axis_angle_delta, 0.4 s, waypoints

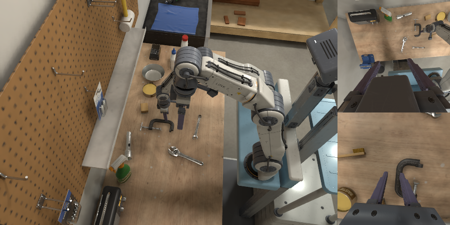R 724 -159 47, -9 -8 -99, 0 100 -8, 34. L 636 185 611, 0 0 -100, 0 -100 0, 80. Camera 633 657 1341, 5 -54 -84, -99 -13 2

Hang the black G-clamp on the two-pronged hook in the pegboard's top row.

right position: 2.9 1.8 -0.6; rotation: 0.68 -0.35 0.65 0.8
left position: 0.0 0.0 0.0
